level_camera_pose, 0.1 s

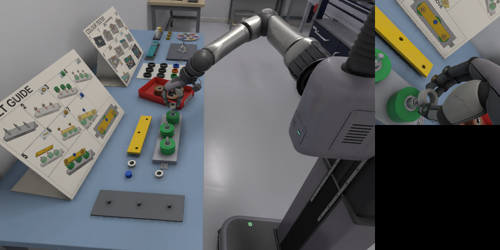R -40 493 708, 0 100 0, -98 0 18, 18, tips 13 23 104, 20 53 106, 5 54 105, -8 36 47. Base. Camera 1396, 2 64 77, 100 -3 0
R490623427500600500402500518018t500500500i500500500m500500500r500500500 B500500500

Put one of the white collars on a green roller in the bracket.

R490624427500600500402500518003t501516495i499492497m500493496
